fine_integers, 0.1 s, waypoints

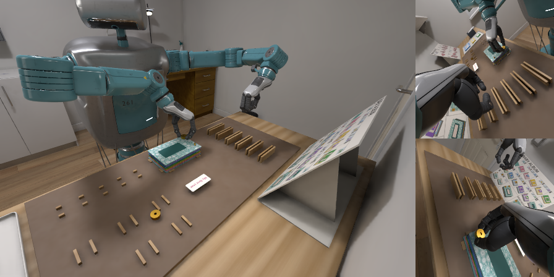R 430 46 862, 0 0 -100, 82 58 0, 20, tips 15 26 124, 24 62 126, 6 60 126. L 572 257 942, 0 0 -100, -1 100 0, 2, tips 18 -35 106, 18 -59 108, 6 -44 74. Base. Camera 932 -350 1230, -59 62 -52, 71 70 4
43043,4635,86209,-14469,-27883,38,1964,1474,2635,12441,2415,6193,12554,614,6007,12612,57196,25712,94194,-145,31380,34,186,1766,-3467,10587,1827,-5949,10769,638,-4357,7407,0,0,0

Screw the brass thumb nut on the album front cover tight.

42949,4648,86142,-15842,-27090,59,132,1675,4500,11926,2210,5036,12240,615,5313,12191,57266,25755,94223,-34,31418,31,107,1755,-3462,10587,1816,-5968,10777,582,-4359,7444,-2,43,-3
